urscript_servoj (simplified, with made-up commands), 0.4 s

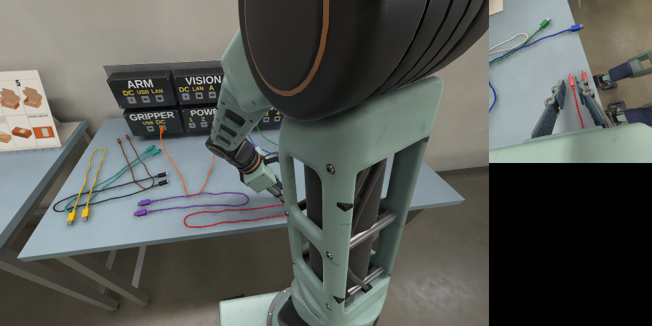R joints -38 11 -19 132 -37 58 136, 341 -51 60, -3 -60 -80, -100 2 1, 26. Torso joints 269. Base. Head -8 45. Camera 0 123 558, 70 -10 -71, -14 -99 0
servoj([-0.6589, 0.1980, -0.3259, 2.3054, -0.6402, 1.0155, 2.3674])
rq_move(207)
set_torso([0.269])
set_base([0.000, 0.000, 0.0000])
set_head([-0.1389, 0.7868])

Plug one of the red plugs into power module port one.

servoj([-0.6208, 0.2647, -0.3450, 2.3505, -0.6634, 0.8686, 2.3920])
set_base([0.000, 0.000, 0.0003])
set_head([-0.1401, 0.7887])
